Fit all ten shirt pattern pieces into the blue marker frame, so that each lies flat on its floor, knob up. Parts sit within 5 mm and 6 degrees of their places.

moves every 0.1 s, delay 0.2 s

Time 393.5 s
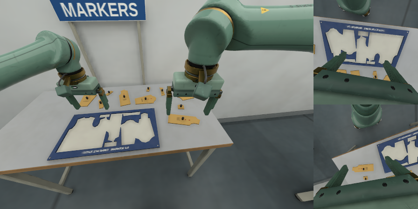C543 R523562307500600499400500501110e591507288 L429576324499600501400499501110e378536278

hold
B501502499
B504507496
R499500500 L499500500 B508514491
B512520487
B515526484
B518532480
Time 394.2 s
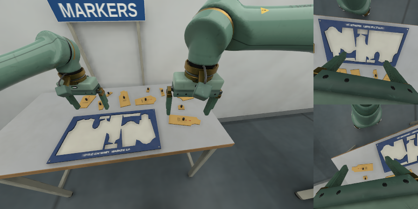C543 R523562307500600499400500501110e592507289 L429575324499600501400499501110e378536277

B520536477
B522539475
B524540474
B525541474
B524541474
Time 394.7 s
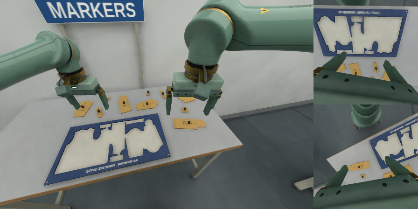C543 R523562307500600499400500501110e591507289 L429576324499600501400499501110e378536278

B523540475
B521537477
B519533479
B516529482
R501499499 B513523486
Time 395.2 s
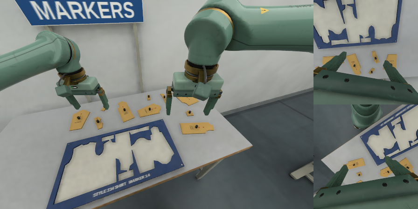C543 R523562307500600499400500501110e591507288 L429576324499600501400499501110e378536278

B509516490
B505509494
hold
hold
hold
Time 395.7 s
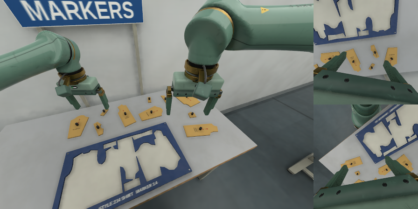C543 R523562307500600499400500501110e591507288 L429576324499600501400499501110e378536278

hold
R501501500
R504503502500501500492
R510509506
R516515511500502500485
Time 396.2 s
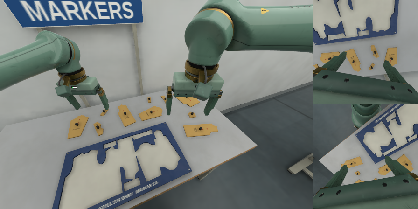C543 R523563307500600499400500501105e592507288 L429576324499600501400499501110e378536278

R525520518500504500500
R532523522500505500487
R535525524501505500500
R536526525501505500486
R536526526500505500500
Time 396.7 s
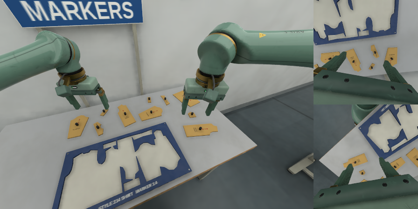C543 R538575317500600499400500508077e601515286 L429576324499600501400499501110e377536278

R536526525500505499489
R533526524501505499500
R529525523501505500495
R523525517500504500500
R515525512
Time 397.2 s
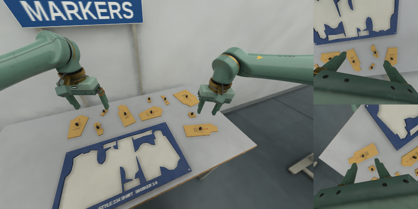C543 R556589331499600498402500518047e608524283 L429576324499600501400499501110e378536278

R508526506501501499500
R504526502
R502526500
R501526500
R499525500
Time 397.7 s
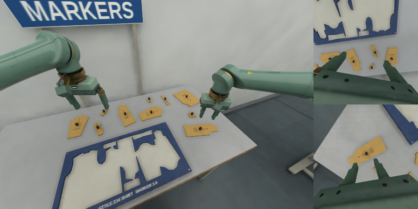C543 R561604334500600498402501520047e608531284 L429576324499600501400499501110e378536278

R499524500
R500521500
R500516500
R500510500
R500504500
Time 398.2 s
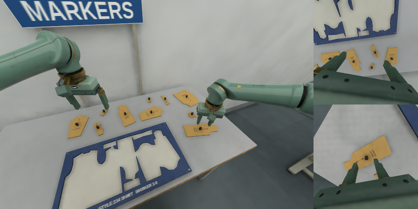C543 R561617335500600498402501520047e607538286 L429576324499600501400499501110e378536278

R500501499
hold
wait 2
R500502499
R500505500500500501493
R500509500
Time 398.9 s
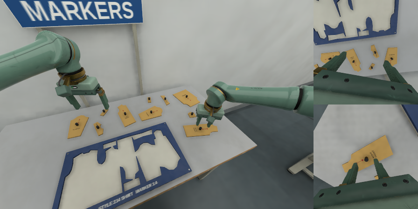C543 R561618335500600499402500520047e607539286 L429576324499600501400499501110e378536278

R499512500500500500494
R499514500
R500514500501500500496
R500511499
R500508498
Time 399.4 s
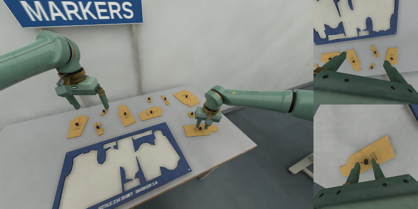C543 R561625335500600498402500520030e606542287 L429576324499600501400499501110e378536278

R500504499
R500502500
hold
R500499499500500500497
R500499499500500500470
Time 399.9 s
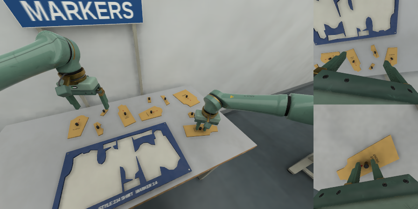C543 R561628335500600499402500520030e606544287 L429576324499600501400499501110e378536278

hold
hold
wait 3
R500498500
R500496499
R500489500
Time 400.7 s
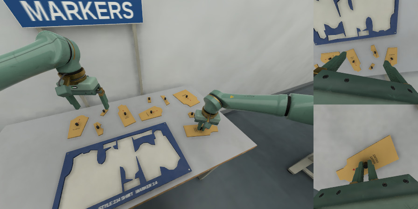C543 R561628335500600499402500520012e606544287 L429576324499600501400499501110e378536278

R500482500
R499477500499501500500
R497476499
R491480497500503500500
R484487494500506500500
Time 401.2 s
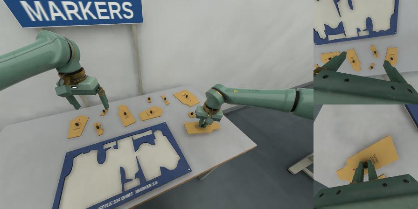C543 R560618335500600498402500521012e607539286 L429576324499600501400499501110e378536278

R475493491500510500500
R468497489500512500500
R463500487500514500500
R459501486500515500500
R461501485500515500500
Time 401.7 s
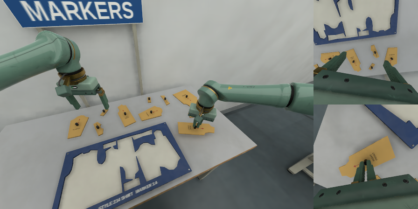C543 R548615330500600499407500537000e603538289 L429576324499600501400499501110e378536278

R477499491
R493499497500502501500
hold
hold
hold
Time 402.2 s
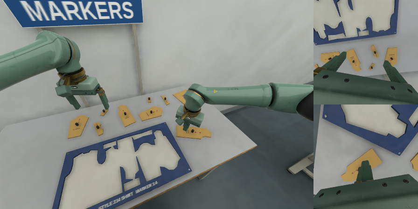C543 R535615325499600499415500552000e595539294 L429576324499600501400499501110e378536278

R502500500500500500520
R505501501500500500534
R512502503
R518504505
R521506507
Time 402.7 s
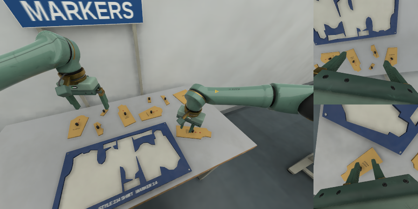C543 R538616326499600499415500552034e597540293 L429576324499600501400499501110e378536278

R521508507
R518510506
R513511505
R508512503
R504513501501500499496
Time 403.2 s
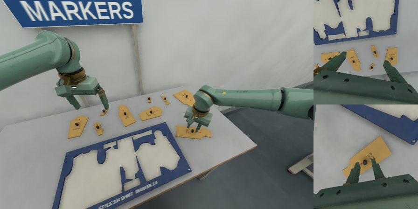C543 R548621330499600498415500552034e602542290 L429576324499600501400499501110e378536278

R502512500
R500510500500500500494
R499508500
R499506500
R500503499
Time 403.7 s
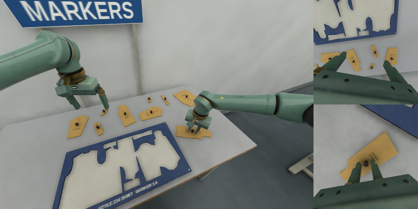C543 R549627330500600499415500552028e601545290 L429576324499600501400499501110e378536278

R500501499
hold
R500500500500500500472
hold
hold
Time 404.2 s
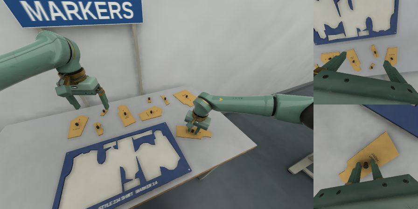C543 R549628330500600499415500552016e601546290 L429576324499600501400499501110e378536278

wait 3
R500499500
R499498500
R499496500
R500495500
hold
R500498499
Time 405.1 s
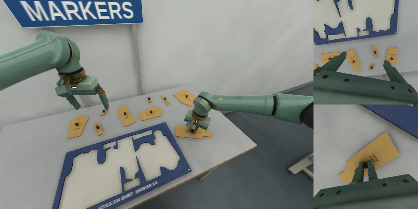C543 R548627330500600499415500552012e601545290 L429576324499600501400499501110e378536278

R500498499
hold
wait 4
R500498499
hold
R500499499
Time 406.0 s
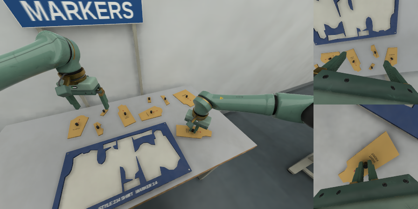C543 R548627330500600499415500552012e601545290 L429576324499600501400499501110e378536278

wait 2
R500498500
R500497500
R500494499
R500491499
R500489499
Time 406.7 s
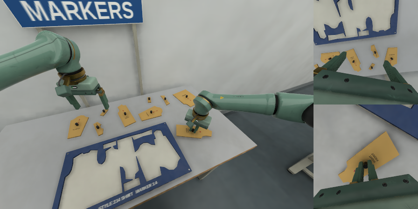C543 R548626330500600499415500552012e601544290 L429576324499600501400499501110e378536278

R500489499
R498492499500501500500
R495495498500502500500
R490497495500504500500
R484498493500506500500
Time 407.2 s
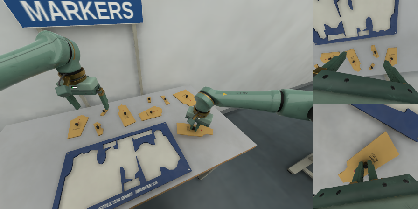C543 R548621330499600499415500553012e601542290 L429576324499600501400499501110e378536278

R476500491500508500500
R470500489500510500500
R468499488501511500500
R467499488501512501500
R467500487500513501500
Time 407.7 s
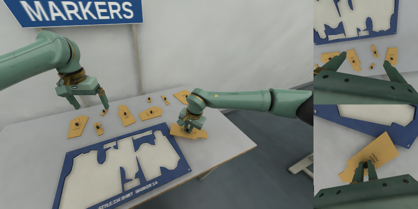C543 R536621325500600499424500565012e594544295 L429576324499600501400499501110e378536278

R466500487500513500500
R466500487500512500500
R466500487500512501500
R466499487500512501500
R466498487500512500500
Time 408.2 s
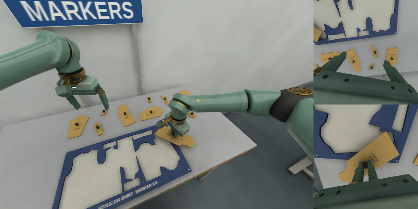C543 R517621317499600499442500582012e581547300 L429576324499600501400499501110e378536278

R466499487500513500500
R466500487500513500500
R466500487500512500500
R467499487500512501500
R467499488501512501500
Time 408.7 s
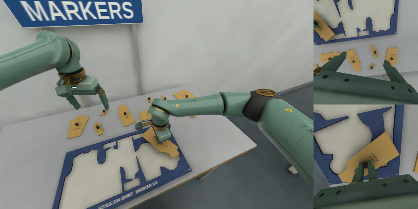C543 R497621310499600499464500593012e564551303 L429576324499600501400499501110e378536278

R467499488501512500500e470510498
R467499487500513500500e469510497
R467500487500513501500
R468500489500512501500
R471500490500510500500
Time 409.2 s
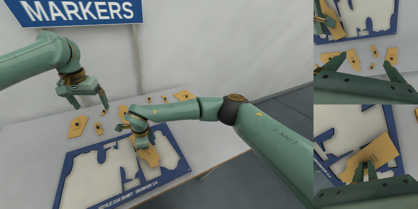C543 R478621303499600500488500599012e547555302 L429576324499600501400499501110e378536278

R476501491501509500500
R481502492501507501500
R487503494500504501500
R492503496500503500500
R497502498
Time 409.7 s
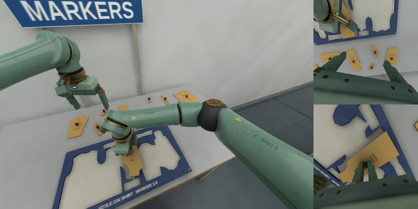C543 R464622298499600500505500600012e535557299 L429576324499600501400499501110e378536278

R500502500
R500501500
hold
hold
hold
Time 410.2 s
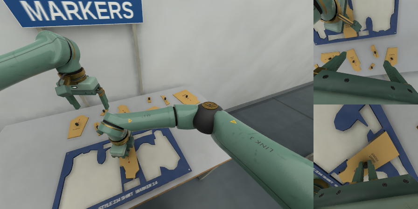C543 R463624297499600500507500600012e534558298 L429576324499600501400499501110e378536278

R500500499
R499501499
R498501499
R499501499
R500501500
hold
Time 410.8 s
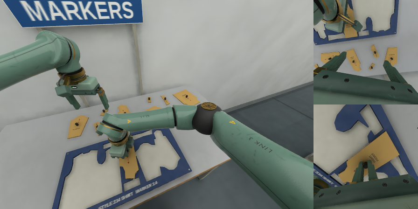C543 R462624297499600500507500600012e533559298 L429576324499600501400499501110e378536278

hold
hold
R499500499
hold
R499501499
R500502500
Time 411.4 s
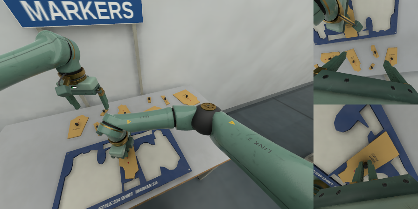C543 R462625297499600500507500600012e533559297 L429576324499600501400499501110e378536278

R500502500
R500503500
R500502499
R500501499
hold
